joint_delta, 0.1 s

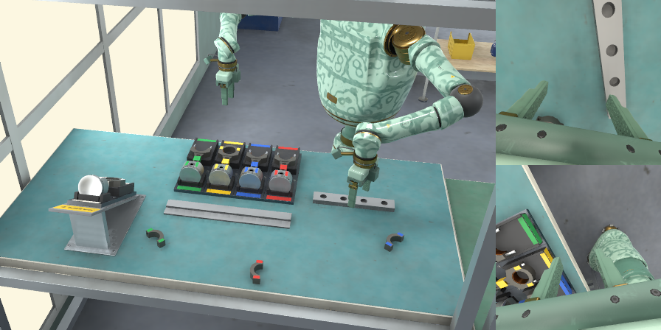R joints 88 40 -94 97 115 -99 -42, 480 -193 161, -1 0 -100, -77 -64 0, 50. L joints 61 79 -78 105 103 -85 -14, 377 441 92, 0 -1 -100, -91 -41 1, 90. Torso joints 399. Base. Camera 1380 1442 1152, -43 -70 -57, -86 51 1

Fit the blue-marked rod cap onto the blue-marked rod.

L473529507429511545344500 B500500500
